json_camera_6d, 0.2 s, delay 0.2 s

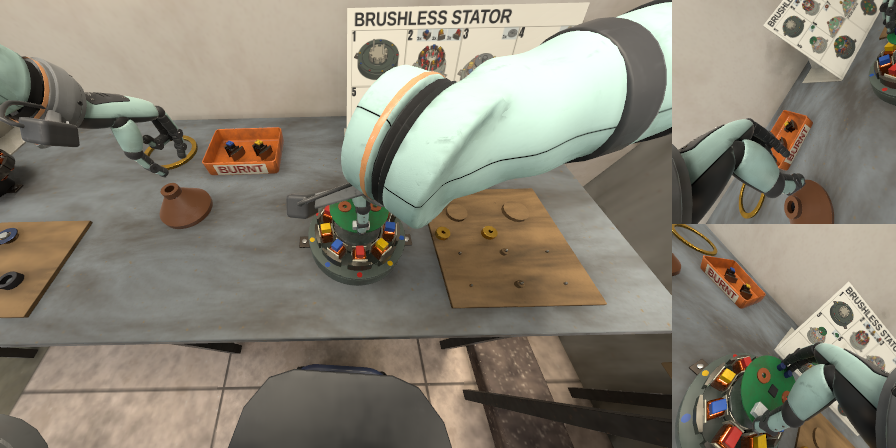R 36 -29 336, 0 54 84, -1 -84 54, 72, tips 13 -1 105, 20 83 105, 5 83 106. L -249 -96 340, 2 54 84, -32 80 -51, 16, tips 13 -19 104, 13 -59 105, 6 -36 62. Base. Head 3 41. Camera 1231, -2 -54 -84
{"right": {"position": [0.036, -0.029, 0.336], "rotation": [-1.000, 0.007, -0.003, -0.007, -0.839, 0.544], "gripper": 0.072, "thumb": [0.013, -0.001, 0.105], "index": [0.020, 0.083, 0.105], "middle": [0.005, 0.083, 0.106]}, "left": {"position": [-0.249, -0.096, 0.340], "rotation": [0.949, 0.257, -0.184, -0.316, 0.798, -0.513], "gripper": 0.016, "thumb": [0.013, -0.019, 0.104], "index": [0.013, -0.059, 0.105], "middle": [0.006, -0.036, 0.062]}, "base": [0.000, 0.000, 0.000], "head": [0.059, 0.721]}

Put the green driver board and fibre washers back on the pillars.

{"right": {"position": [0.035, -0.027, 0.339], "rotation": [-1.000, 0.021, 0.020, -0.007, -0.838, 0.545], "gripper": 0.057, "thumb": [0.013, 0.014, 0.105], "index": [0.019, 0.076, 0.107], "middle": [0.006, 0.076, 0.106]}, "left": {"position": [-0.249, -0.096, 0.340], "rotation": [0.949, 0.258, -0.184, -0.316, 0.798, -0.513], "gripper": 0.016, "thumb": [0.014, -0.019, 0.104], "index": [0.013, -0.059, 0.105], "middle": [0.005, -0.037, 0.062]}, "base": [0.000, 0.000, 0.000], "head": [0.059, 0.722]}
